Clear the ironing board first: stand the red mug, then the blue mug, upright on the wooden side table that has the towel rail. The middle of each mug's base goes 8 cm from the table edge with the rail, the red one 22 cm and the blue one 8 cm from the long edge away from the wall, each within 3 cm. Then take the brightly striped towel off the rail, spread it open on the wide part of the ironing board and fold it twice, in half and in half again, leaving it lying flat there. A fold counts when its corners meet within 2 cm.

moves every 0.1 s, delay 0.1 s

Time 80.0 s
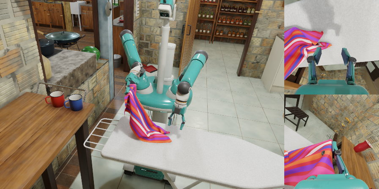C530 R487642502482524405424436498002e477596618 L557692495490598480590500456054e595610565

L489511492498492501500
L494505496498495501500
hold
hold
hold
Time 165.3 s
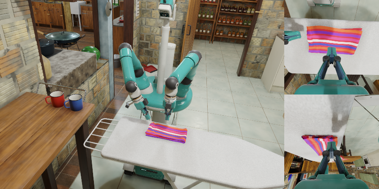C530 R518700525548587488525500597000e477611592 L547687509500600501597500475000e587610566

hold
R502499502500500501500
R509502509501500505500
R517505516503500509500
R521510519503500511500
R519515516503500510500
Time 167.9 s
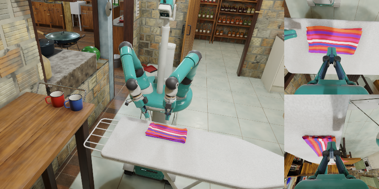C530 R517698527544589489525500597000e477610594 L547687509500600501597500475000e587610566

R477474519502511504540 L532478508500500500540
R472471523503514505540 L538474510500500500540
R469470523504516506540 L541473510500500500540
R469470523503515506540 L541473510500500500540
R471471522503514505540 L538475509500500500540
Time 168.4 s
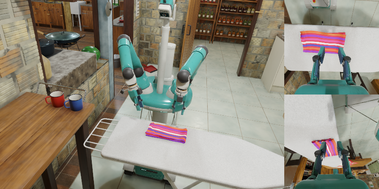C530 R503685536533593484546498589040e473601610 L564676513500600500597500475048e599603575

R473474520503513505540 L534477508500500499534
R477477516503511504529 L530480506
R481481514503510504500 L526483505
R484484511502508503500 L520487505
R488488509502506502500 L515489504
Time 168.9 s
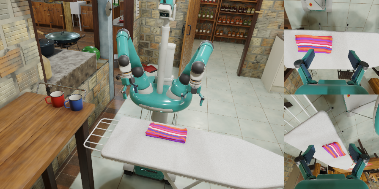C530 R489672546522596482566499575096e470596625 L582665517500600500597500475096e608599584

R493493505 L508493502
hold
R500499500500500501500
hold
L500499501
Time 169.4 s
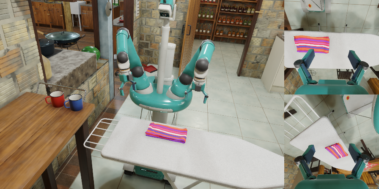C530 R486669548519597482570500572096e470595628 L586662518500600500597500475096e610598586

hold
hold
hold
hold
hold
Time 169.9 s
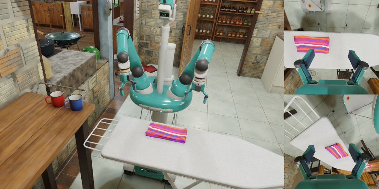C530 R486669548518597482570500572096e470595628 L586662518501600500597499475096e610598586

hold
hold
hold
hold
hold
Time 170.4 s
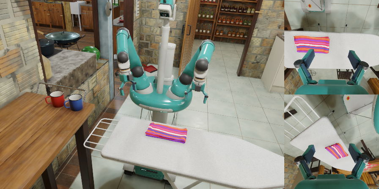C530 R486669548518597482570500572096e470595628 L586662518501600500597499475096e610598586

done
